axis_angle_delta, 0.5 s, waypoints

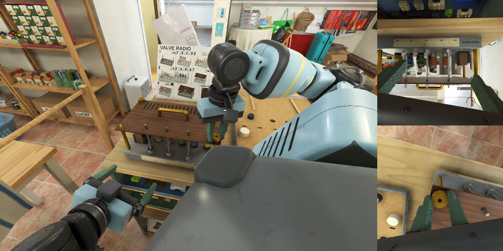R 286 -389 1007, 0 0 -100, 64 77 0, 25. L 411 -170 955, 33 -83 -45, 94 26 20, 110. Base. Head -55 40. Camera 160 -70 1326, 44 -63 -64, -82 -57 0

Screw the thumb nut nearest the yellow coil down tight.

right position: -0.1 0.0 0.0; rotation: 0.00 0.00 -1.00 41.1; gripper: 2.2
left position: 0.0 0.0 0.0
base: 0.0 0.0 0.0
head: 0.1 0.0
